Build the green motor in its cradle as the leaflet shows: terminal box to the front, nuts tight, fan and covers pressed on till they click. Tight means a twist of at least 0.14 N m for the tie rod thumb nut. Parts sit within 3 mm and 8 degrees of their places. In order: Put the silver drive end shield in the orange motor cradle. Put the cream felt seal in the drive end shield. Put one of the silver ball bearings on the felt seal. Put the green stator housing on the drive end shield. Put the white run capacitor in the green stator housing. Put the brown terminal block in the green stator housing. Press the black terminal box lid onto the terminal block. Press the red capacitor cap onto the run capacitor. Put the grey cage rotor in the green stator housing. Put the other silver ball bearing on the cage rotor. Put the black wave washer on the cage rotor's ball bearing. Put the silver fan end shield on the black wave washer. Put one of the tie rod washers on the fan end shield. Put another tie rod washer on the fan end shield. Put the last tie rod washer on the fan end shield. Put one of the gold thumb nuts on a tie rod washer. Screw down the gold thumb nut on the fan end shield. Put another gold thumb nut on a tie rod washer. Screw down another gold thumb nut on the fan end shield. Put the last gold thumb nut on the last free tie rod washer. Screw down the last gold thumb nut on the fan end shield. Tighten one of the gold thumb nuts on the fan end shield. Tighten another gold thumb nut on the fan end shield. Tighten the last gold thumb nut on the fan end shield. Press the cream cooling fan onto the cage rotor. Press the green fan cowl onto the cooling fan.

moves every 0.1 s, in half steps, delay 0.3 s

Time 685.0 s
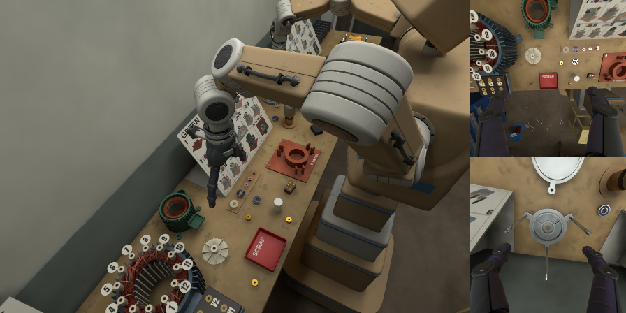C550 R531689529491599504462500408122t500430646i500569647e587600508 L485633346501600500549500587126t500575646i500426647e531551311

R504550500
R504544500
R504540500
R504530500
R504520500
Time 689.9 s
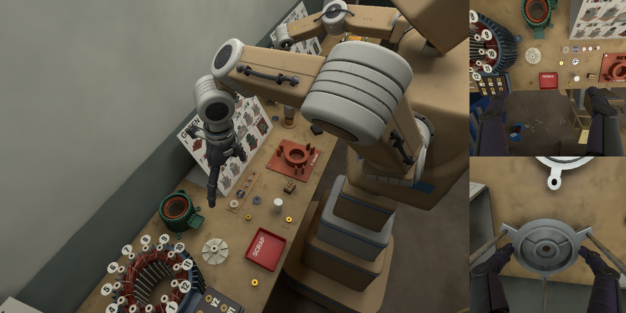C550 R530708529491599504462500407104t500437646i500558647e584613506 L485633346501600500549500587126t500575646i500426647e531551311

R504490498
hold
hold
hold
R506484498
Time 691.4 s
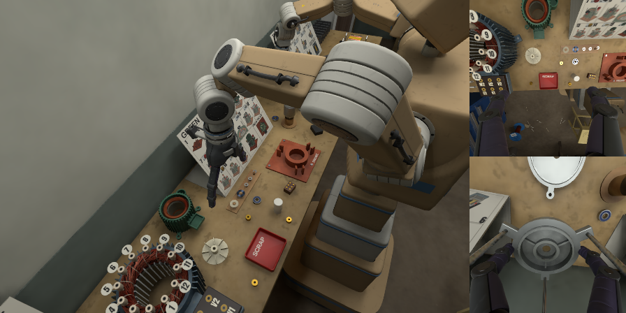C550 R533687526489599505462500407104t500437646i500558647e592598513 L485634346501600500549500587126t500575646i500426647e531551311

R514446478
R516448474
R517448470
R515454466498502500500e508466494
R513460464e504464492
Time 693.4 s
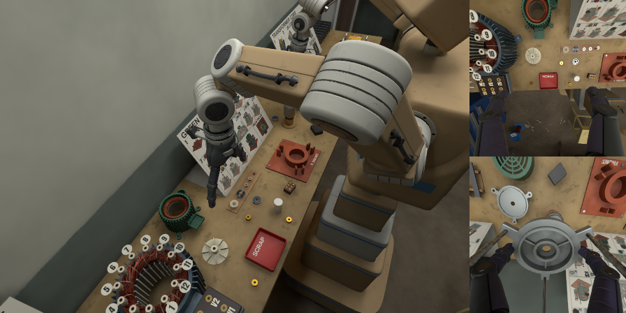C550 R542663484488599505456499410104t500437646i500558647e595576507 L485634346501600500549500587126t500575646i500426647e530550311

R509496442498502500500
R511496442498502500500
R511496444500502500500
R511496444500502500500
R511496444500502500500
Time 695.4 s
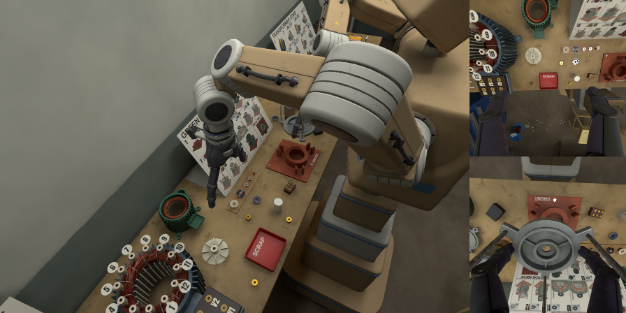C550 R544674429490599505451500413104t500437646i500558647e571580471 L485634345501600500549500587126t500575646i500426647e530550311

R504546488e482562492
R504550494e484568496
R504552498e488564500
R504546500e494550498
R506540500e496544500
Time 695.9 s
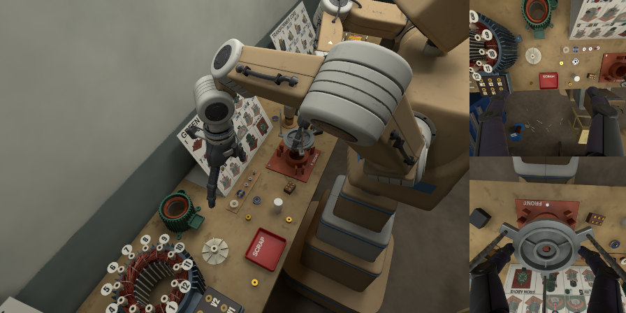C550 R544687423490599505451500413104t500438646i500558647e566595465 L485634345501600500549500587126t500575646i500426647e530550311

R506528500
R504514500
R504508500
hold
R502496502
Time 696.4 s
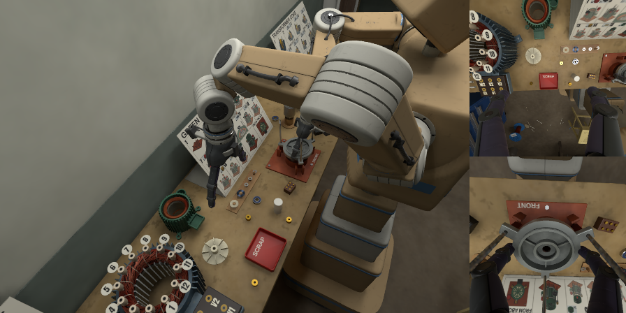C550 R544697423489599505451499413104t500438646i500558647e565604465 L485633345501600500549500587126t500575646i500426647e531550311

hold
hold
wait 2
R502496502
hold
hold
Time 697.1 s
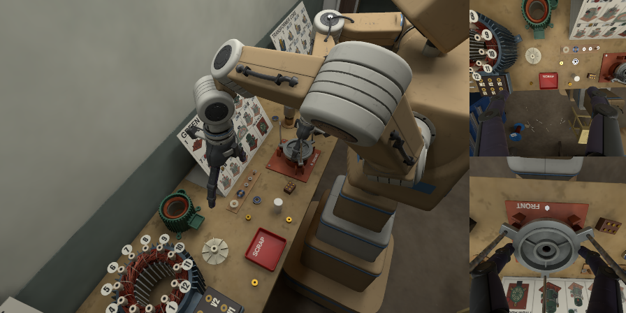C550 R544698423489599505451499413104t500438646i500558647e565605465 L485634345501600500549500587126t500575646i500426647e530550311

hold
R502498502502502502500
R502500502502500504500
R502504502502500506500
R504506502502500508500e500518500
R502508502502500508500e500524502
R502508502e500522500
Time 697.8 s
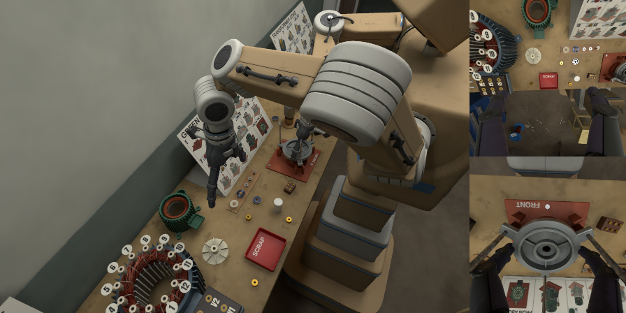C550 R544699424487599506451499413104t500438646i500558647e565606465 L485634345501600500549500587126t500575646i500426647e530550311

R504508500502500502500
R504506500502500502500
R504506502
R504506502
R504506502
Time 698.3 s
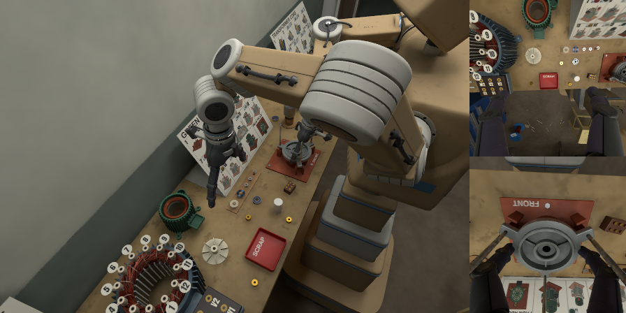C550 R544702424483598508451499413104t500438646i500558647e565610464 L485634345501600500549500587126t500575646i500426647e530550311

R502506502e502518504
R502504502
R502502502
hold
hold
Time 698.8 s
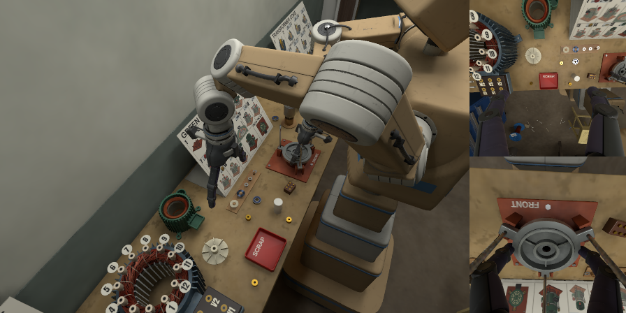C550 R544704424483598508451499413104t500438646i500558647e565612465 L485633345501600500549500587126t500575646i500426647e530550311

hold
R502500500
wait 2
R502502500t500525501i500464498
Rt500508501i500487501
Rt500499500i500501500
Rt500497500i500503500
R502500502t500496500i500505500
Rt500492500i500513500
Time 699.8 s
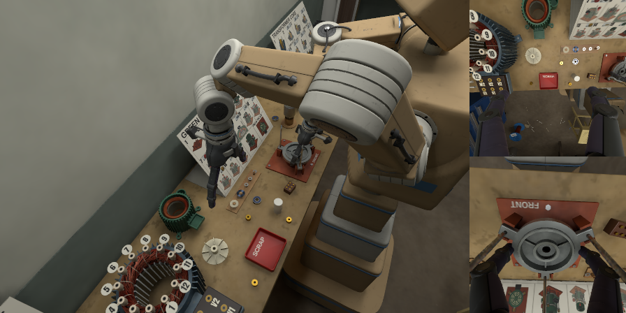C550 R544704424483598508451499413105t500437646i500558646e565614464 L485634345501600500549500587126t500575646i500426647e530550311

Ri500511500
Rt500497500
Ri500501500
hold
hold
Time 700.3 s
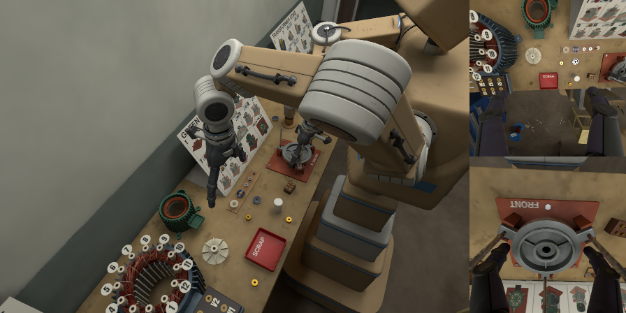C550 R544705424483598508451499413126t500427646i500572646e565614465 L485634345501600500549500587126t500575646i500426647e530550311

hold
R502480500e498480500
R502460500500500498500e498462502
R504440502498500496500e500438504 Le498504504
R502426504498500496500e504418504
R502416504498500496500e510406500
R502414500498500494500e516406496
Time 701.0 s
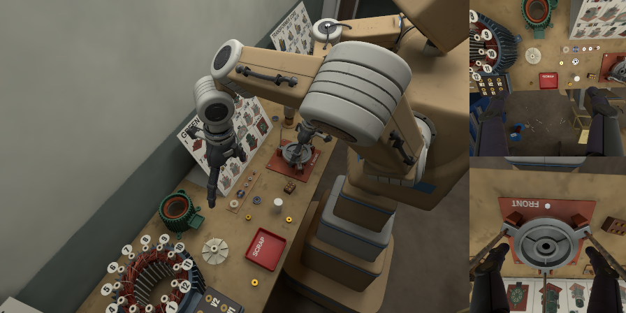C550 R544701424484598508451499413126t500428646i500572646e565610465 L485634345501600500549499587126t500575646i500426647e530550311

R504414498498500494500e520414496
R504414500498500494500e522426500
R504420506498500494500e526432504
R506428514498500494500e526440510
R517446530498500494500e524458528
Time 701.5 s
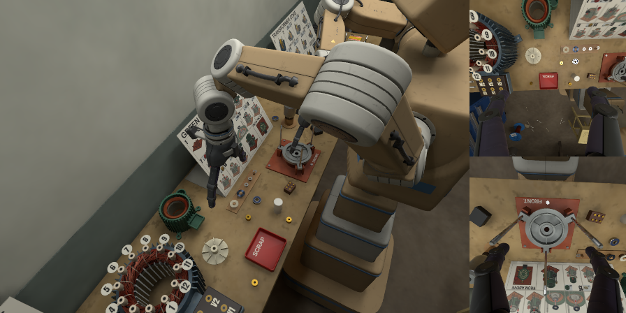C550 R544679424487599506451499413126t500428646i500572646e569584465 L485634345501600500549500587126t500575646i500426647e530550311

R527464548
R535484561498500496500
R539492569498498494500
R543496573
R545496573500500496500
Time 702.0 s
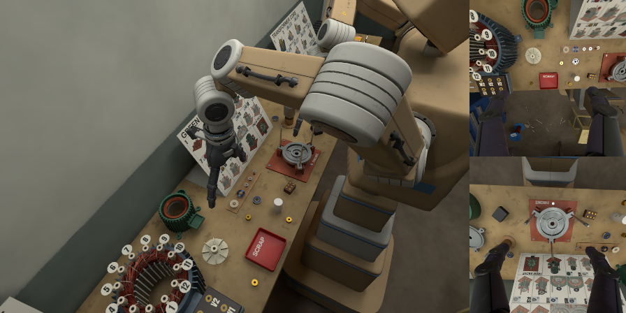C550 R548665431491600504450499413126t500428646i500572646e576573475 L485634345501600500549499587126t500575646i500426647e530550311

R545496571498500496500
R545496569498500494500
R543498569e545498561
R543498571500500496500
R543496571498500496500
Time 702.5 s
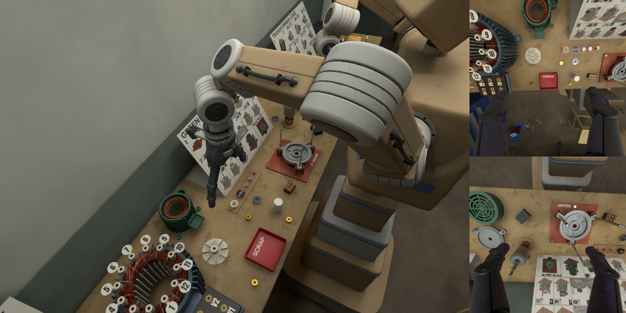C550 R558664450495600502451499413126t500428646i500572646e585574495 L485634345501600500549499587126t500575646i500426647e530551311

R543494571498500494500
R541494565e559500545
R535494555500500496500e554486527
R527496542e542488517
R521496530
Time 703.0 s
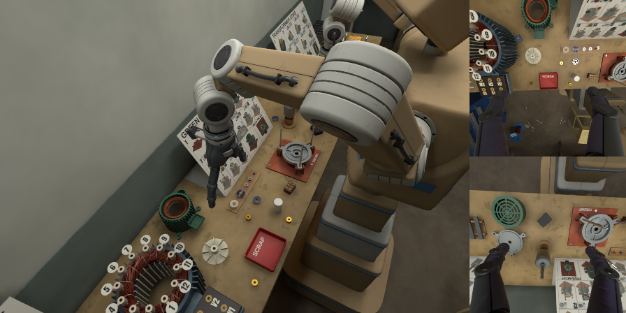C550 R569663468498600500451499413126t500428646i500572646e601574510 L485634346501600500549499587126t500575646i500426647e530550311

R512498516
hold
hold
hold
hold
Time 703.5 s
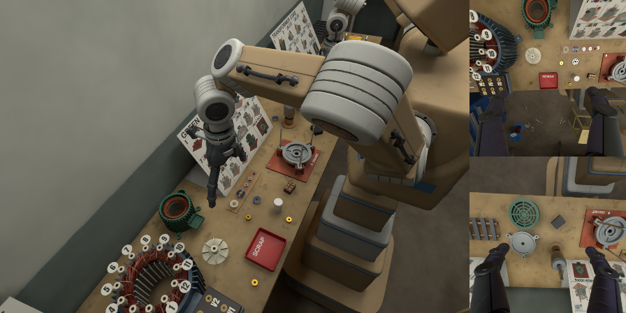C550 R574663476500600500451500413126t500428646i500572646e608573514 L485633346501600500549500587126t500575646i500426647e530550311

hold
R502498498
hold
hold
hold
hold
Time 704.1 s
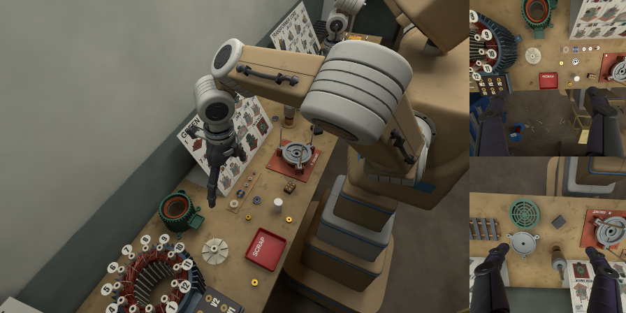C550 R574663476500600500451500413126t500428646i500572646e608573513 L485634346501600500549500587126t500575646i500426647e530550311

L504496496502494500500
L502494490502486502500
L502494482504476502500
L502494474508468502500
L501494468510458502500
L503494464512448500500
L505496462514440498500
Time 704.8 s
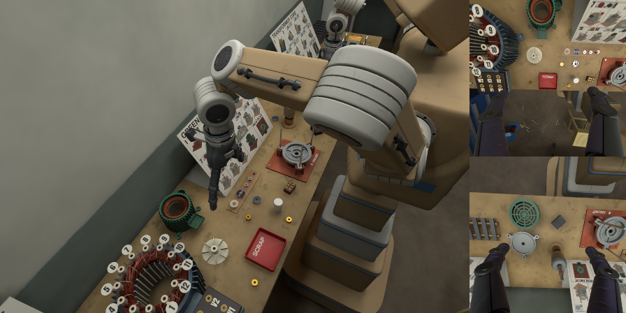C550 R574663476500600500451500413126t500428646i500572646e608573513 L484633344500600502540498591126t500575646i500426647e531551309

L507502460518432496500
L509508462520426494500e519538438
L513514466522422490500
L516520474524418484500
L518528484526416478500
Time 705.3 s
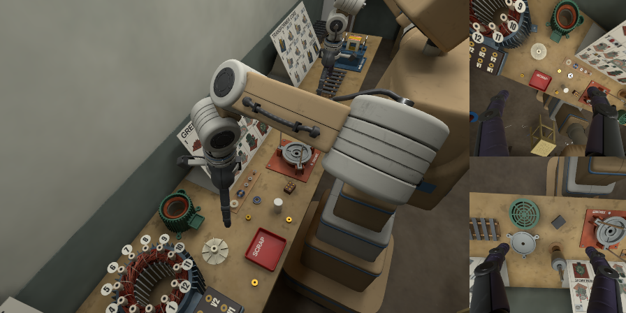C550 R574663476500600500451500413126t500428646i500572646e608573513 L485633334497599516487484598126t500575646i500426647e536559290

L520534496527414472500
L522540510527414466500
L524542526527420460500
L527542544527424454500e476600476
L527540560523430448500e464604491
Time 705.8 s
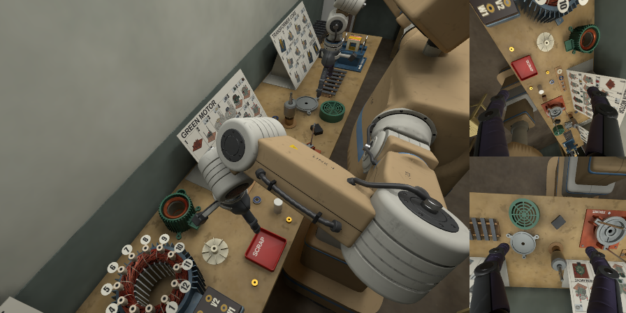C550 R574663476500600500451500413126t500428646i500572646e608573513 L488640330496593536421475556126t500575646i500426647e538579274

L529538579519436444500e450602509
L534536593515444442500e444600523
L534526597509458446500e439582539
L534520597503470452500e435558551
L534514593495480458500e435534559
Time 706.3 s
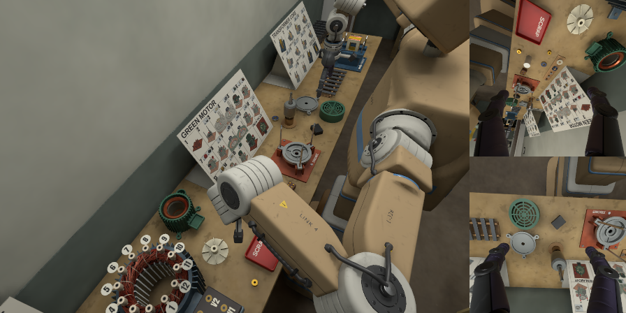C550 R574663476500600500451500413126t500428646i500572646e608573513 L494651345507583555401513493126t500575646i500426647e528605273

L534512585489486464500e439514563
L531508571484490472500e443498565
L529506561480490478500e449480563
L525506552474490484500e453468565
L519504540470488491500e459456565
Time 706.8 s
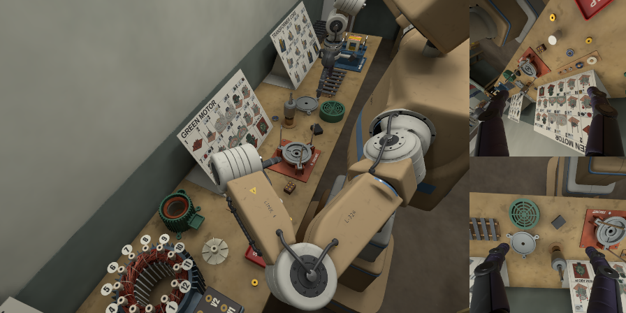C550 R574663476500600500451500413126t500428646i500572646e608573513 L502657367524578557416546473126t500575646i500426647e515614285

L512502526468486495500e467448559
R502496500500500500500 L504502516466484501500e475438558
L496504502464482505500e483436554
L488496494466480509500e491434548
L482494486468476513500e497434544
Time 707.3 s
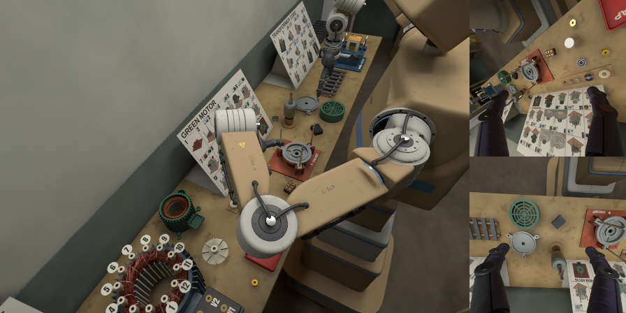C550 R574663476500600500451500413126t500428646i500572646e608573513 L508659379530588538427546450126t500575646i500426647e503601304

L476492482470476517500e503436538
L474488478472476516500e509440534
L474486476476478516500e511446530
L476484476480480514500e512452524
L478484476484482514500e512458520
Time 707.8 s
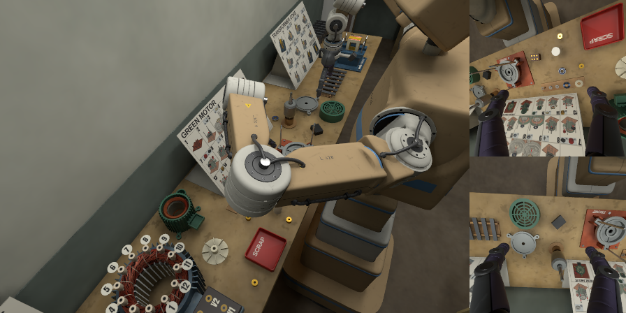C550 R574663476500600500451500413126t500428646i500572646e608572513 L503659376517597518435525428126t500575646i500426647e502588312

L480486478486482512500e510468516
L486486484490486510500e508476514
L490490490494492508500e506484510
L496494494e502492508
hold
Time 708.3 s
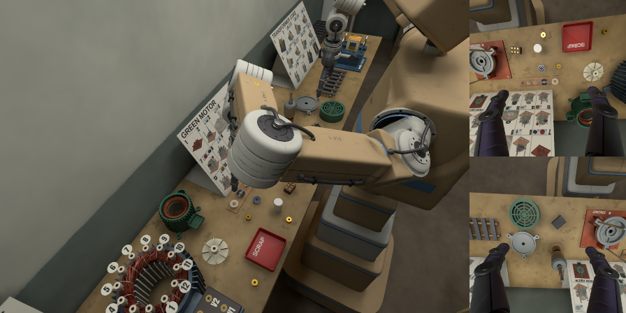C550 R574663476500600500451500413126t500428646i500572646e608573513 L496656370503600503448504415126t500575646i500426647e506576317

hold
hold
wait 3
L506496498500498500500
hold
L504496500500500500500
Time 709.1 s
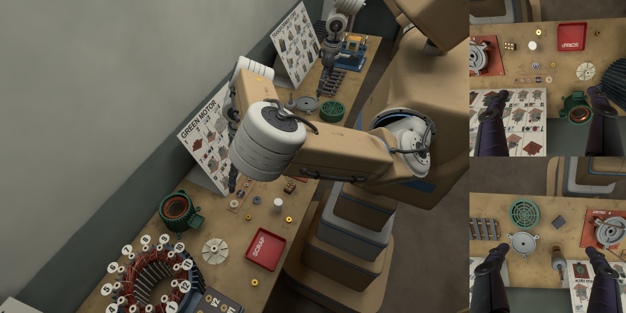C550 R574663476500600500451500413126t500428646i500572646e608573513 L494655368499600500451500413126t500575646i500426647e507574318

hold
hold
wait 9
L500508500500506500500t500497500i500504500e500498508
L494522502500514500500t500488500i500512500e498496514
L488538506500522500500t500488500i500512500e492506518
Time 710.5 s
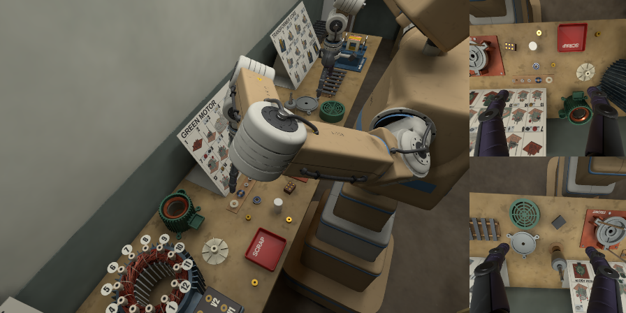C550 R574663476500600500451500413126t500428646i500572646e608573513 L494655368499600500451500413126t500575646i500426647e507574318

L486548508500526500500t500490500i500511500
L486554508500530502500t500493500i500511500
L486554508502530502500t500495500i500511500
L486556508500530502500t500495500i500511500
L484556508500530502500t500494500i500511498
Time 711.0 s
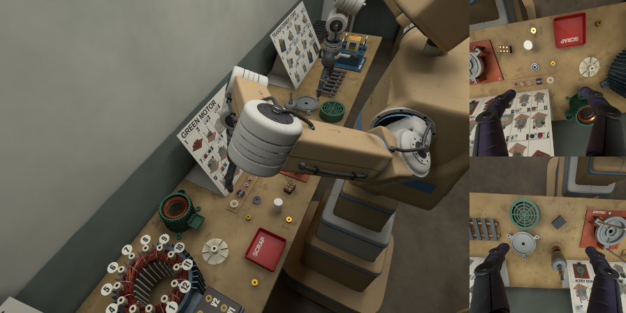C550 R574663476500600500451500413126t500428646i500572646e608573513 L491664370500600500437500422103t500561646i500441647e504577322

L484556508500532500500t500493500i500511494
L486554508502530500500t500492500i500512488
L486558508502528502500t500492498i500512486e484546518
L484560506502526502500t500492495i500510490e484550518
L484564506500522502500t500492492i500503495e484558518
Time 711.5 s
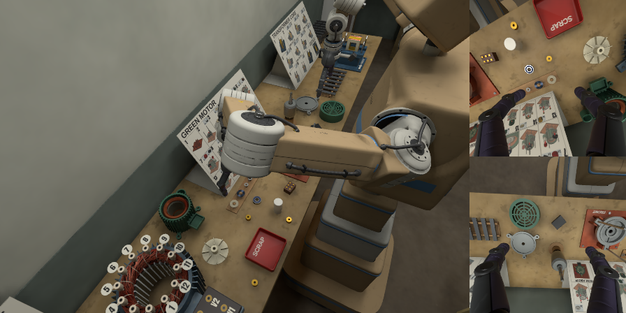C550 R574663476500600500451500413126t500428646i500572646e608573513 L487679372500600500418500443075t500551646i500459643e500585327

L488568506500516502500t500491489i500502498
L492566504500512502500t500487491i500504499
L494556504502510502500t500486498i500515495
L496542502502506502500t500501500i500500501
L498528500500504500500t500504496i500496501
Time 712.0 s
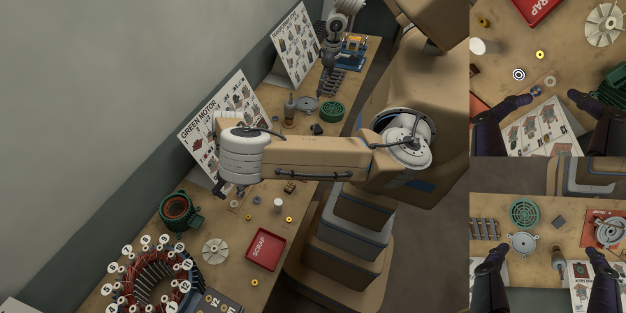C550 R574663476500600500451500413126t500428646i500572646e608573513 L483695374500600500409500459051t500538638i500470631e497596331

L500512500t500503495
Lt500498496
L502498498502500502500t500497500i500507497
Lt500491499i500517493
Lt500499500i500498501
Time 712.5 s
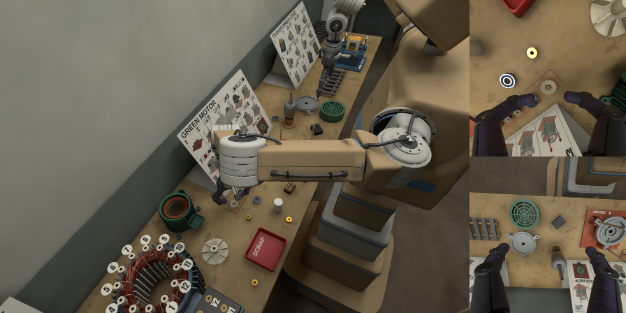C550 R574663476500600500451500413126t500428646i500572646e608573513 L481705375500600500407500464043t500532631i500472630e496603334

hold
L502502500t500504500
L502506500
L502514500
L502518500
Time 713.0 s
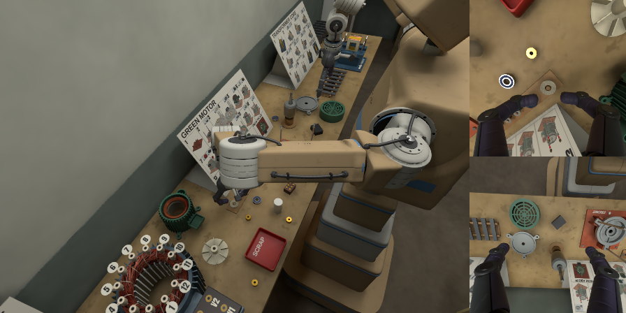C550 R574663476500600500451500413126t500428646i500572646e608573513 L481706375499600501407500464038t500528630i500474630e496603333

L504522500
L504520498
L502520498
L502518500
L502512500e500518504
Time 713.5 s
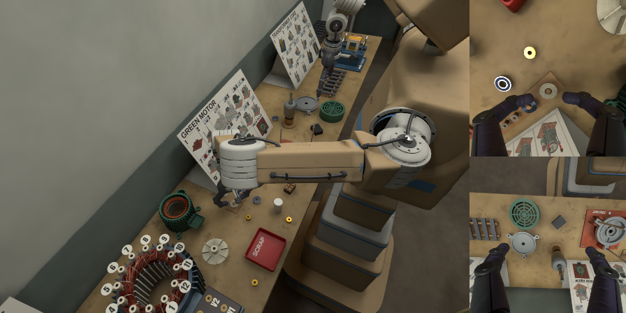C550 R574663476500600500451500413126t500428646i500572646e608573513 L481711375500600501407500464042t500530630i500471631e496607334

L502506498e500520498
L502502498
hold
hold
hold
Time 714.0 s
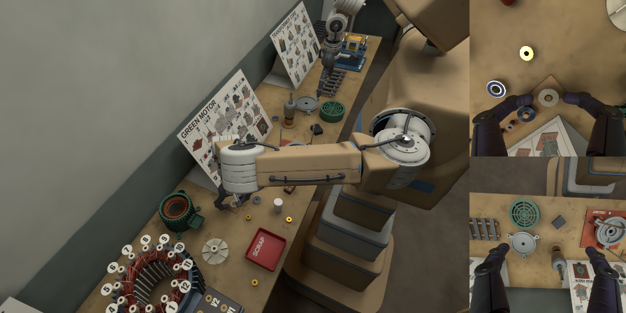C550 R574663476500600500451500413126t500428646i500572646e608573513 L481715375500600501407500464042t500530630i500471631e496610334

Lt500492500i500505500
hold
Lt500494500i500505500
Li500505500
Lt500504500i500505500
Li500505500
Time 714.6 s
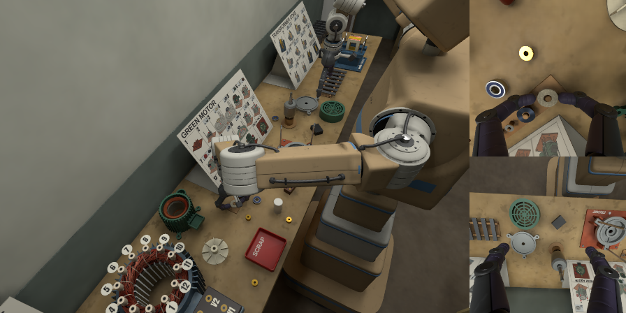C550 R574663476500600500451500413126t500428646i500572646e608573513 L481715375499600501407500464030t500522630i500476631e496611334

Lt500501499i500502499
Lt500495499i500505498
hold
Li500505498
Lt500496499
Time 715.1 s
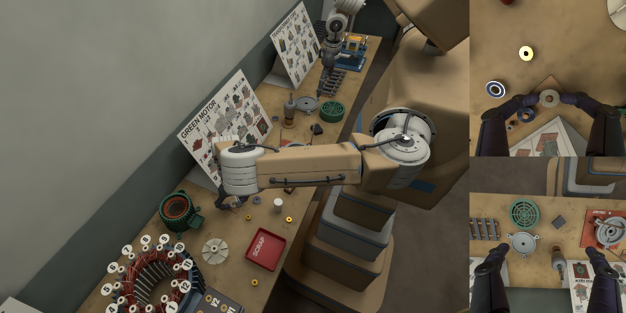C550 R574663476500600500451500413126t500428646i500572646e608573513 L481715375499600501407500464027t500524630i500480630e496611334

hold
hold
L502494500
L502490500
L502484500
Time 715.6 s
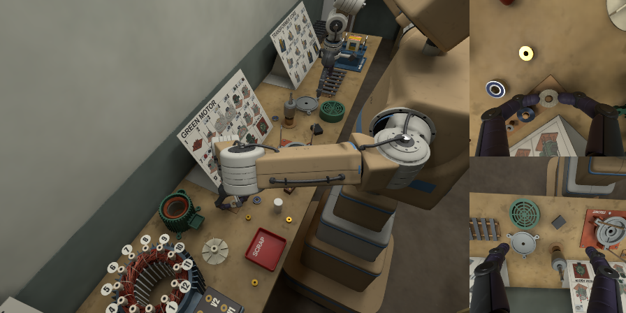C550 R574663476500600500451500413126t500428646i500572646e608573513 L481715375499600501407500464026t500523630i500481630e496611334

L502482498
L502480498
L502480500
L502480500
L502480500
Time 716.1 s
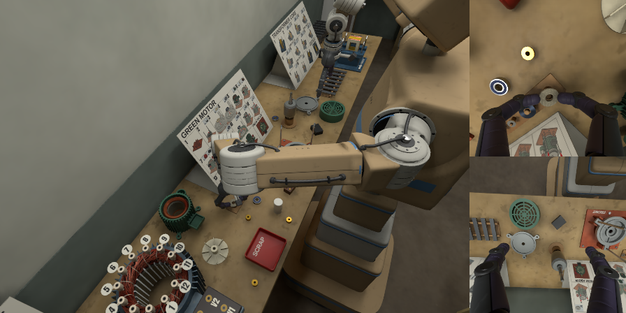C550 R574663476500600500451500413126t500428646i500572646e608573513 L481711374499600501407500464024t500522630i500482630e496609333

L502482500
L502484500
L502488500
L502492498
L502494498
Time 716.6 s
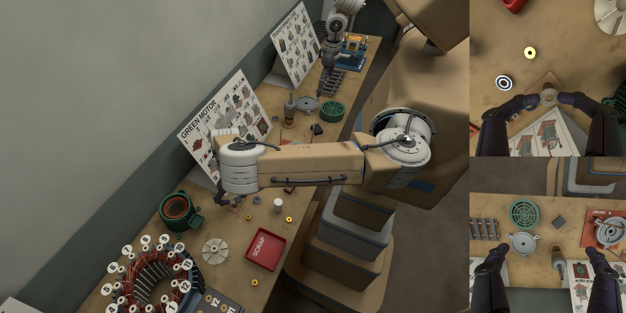C550 R574663476500600500451500413126t500428646i500572646e608573513 L481707375499600501407500464024t500522630i500482630e496606332

hold
Lt500496498i500504499
hold
L504496500
L508490500500496500500
L512480500500492500500
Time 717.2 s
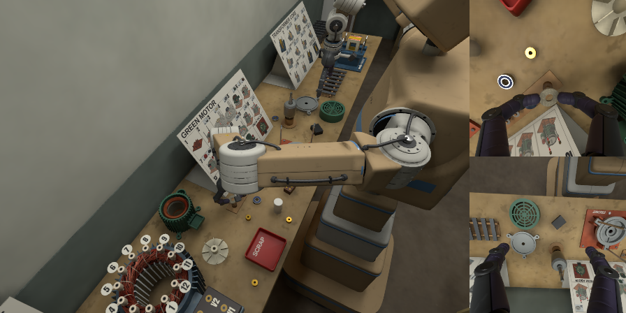C550 R574663476500600500451500413126t500428646i500572646e608573513 L481707375499600501407500464024t500522630i500481630e496606332

L518466502500488500500
L524454504500486500500
L528452502500484500500
L528454502498482500500
L532458503498482498500
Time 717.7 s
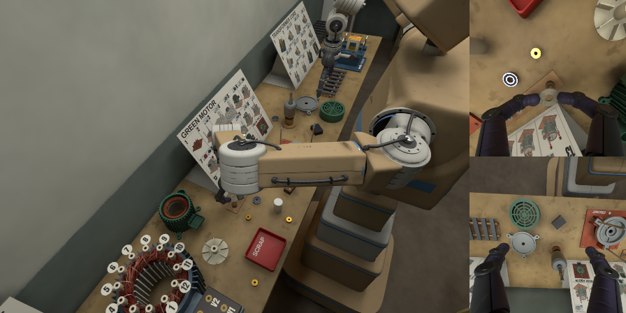C550 R574663476500600500451500413126t500428646i500572646e608573513 L483702375499600501409500458024t500522630i500481630e496603330

L534464507500482498500
L538472507500480500500
L542480511500480500500
L548488513500480498500e500492518
L550492515500480498500
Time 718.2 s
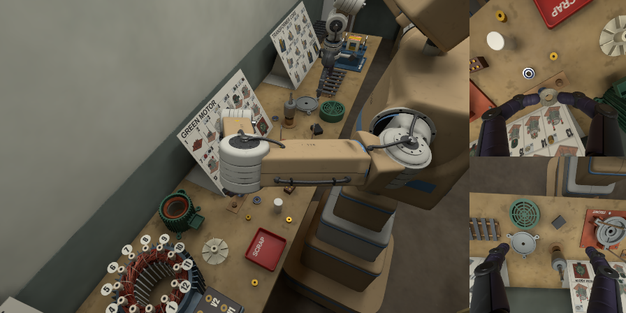C550 R574663476500600500451500413126t500428646i500572646e608573513 L491692376499600500417499444024t500522630i500481630e497598328

L550492517500480500500
L550494517500480500500
L552496515500478498500e503492530
L550496515500480498500e505482534
L550494517500480500500
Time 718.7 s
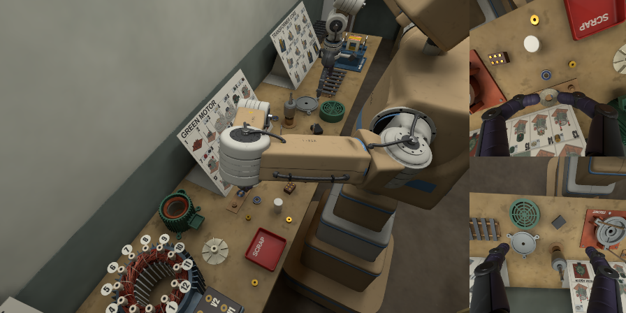C550 R574663476500600500451500413126t500428646i500572646e608573513 L502689379499600500427499431024t500522630i500481630e497597332

L550492519500480500500
L550494519500480498500
L546494523500482498500
L543496529500486500500
L539496533500492500500
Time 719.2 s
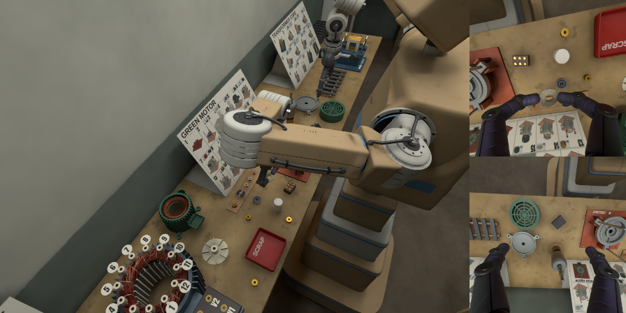C550 R574663476500600500451500413126t500428646i500572646e608573513 L516688385499600500443499418024t500522630i500481630e498594342

L535498537502496500500
L531498539502496498500
L527498540
L527500542
L527500544e521498552
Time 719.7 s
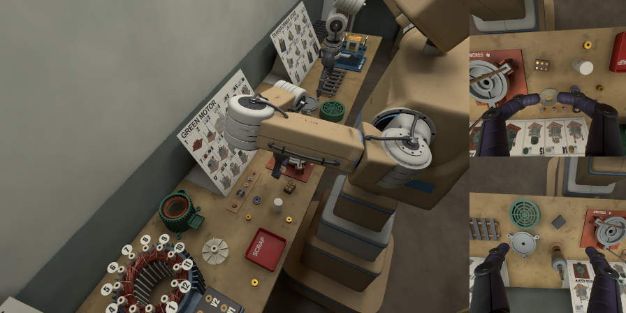C550 R574663476500600500451500413126t500428646i500572646e608573513 L525688392499600500450499413024t500522630i500481630e500595352

L527500544
L527498544
L529500541
L527500544
L527500542
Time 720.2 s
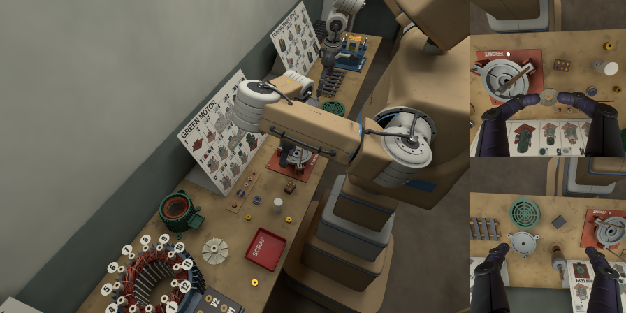C550 R574663476500600500451500413126t500428646i500572646e608573513 L532689405500600500451500413024t500522630i500481630e506595367

L527498542
L527498540
L525500540
L523502536
L519510530
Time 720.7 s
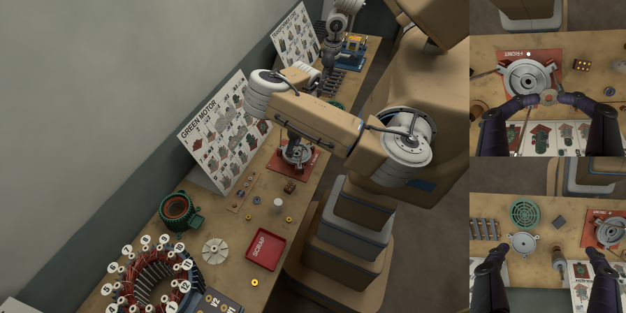C550 R574663476500600500451500413126t500428646i500572646e608572513 L539689416500600500451500413024t500522630i500481630e512596378

L514522522
L508530512
L504534504
L502528498
L502520496
